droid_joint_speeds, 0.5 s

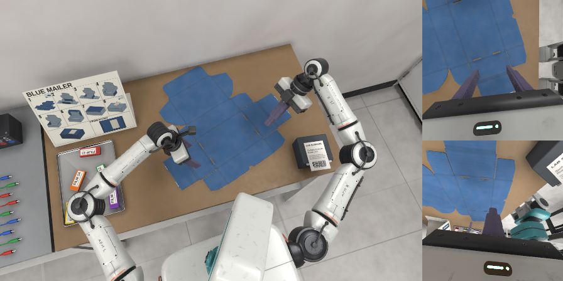R joints 98 56 -82 66 -56 108 -83, 477 -320 162, -19 53 -82, -97 -25 6, 0. L joints 91 21 -81 87 -79 82 -17, 469 -18 82, -5 -34 -94, -99 -10 9, 80. Torso joints 306. Base. Camera 97 40 1181, 35 -12 -93, -31 -95 1

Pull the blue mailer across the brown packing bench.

[0.03, -0.35, -0.26, 0.08, -0.83, -0.28, 0.04, 1.00, 0.23, -0.39, -0.21, -0.25, -0.08, 0.34, 0.44, 0.37, 0.000, 0.000, 0.000, 0.000]
